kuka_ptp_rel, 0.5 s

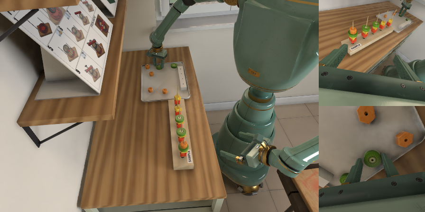R joints -17 73 -22 71 99 -52 -26, 216 -623 789, 0 -1 -100, 39 -92 1, 46. L joints 32 33 -28 76 128 -89 -55, 486 162 972, 5 -89 -45, -100 -5 0, 110. Torso joints 429. Camera 986 400 1719, -41 -56 -72, -77 64 -6

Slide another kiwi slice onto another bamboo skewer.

R: PTP_REL {A1 -0.31, A2 0.02, A3 -0.01, A4 0.14, A5 -0.11, A6 0.34, A7 0.01}
R: GRIP(54.4)
